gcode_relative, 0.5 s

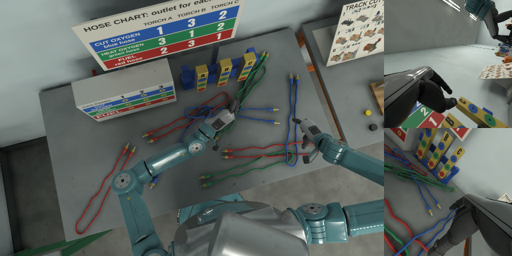R 339 -391 136, 0 0 -100, 100 0 0, 72, tips 15 -12 123, 16 105 124, 6 44 74. L 512 -151 246, 70 -62 -35, 5 53 -84, 5, tips 15 -32 124, 16 -60 125, 6 -44 74. Base. Camera 264 85 1274, 18 -5 -98, -26 -96 0

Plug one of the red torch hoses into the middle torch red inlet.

T1 G91 G1 X0.0 Y0.0 Z0.0 A0.0 B0.0 C0.0 S71.9
T2 G91 G1 X13.8 Y33.7 Z-57.6 A20.3 B-0.3 C-10.3 S7.1
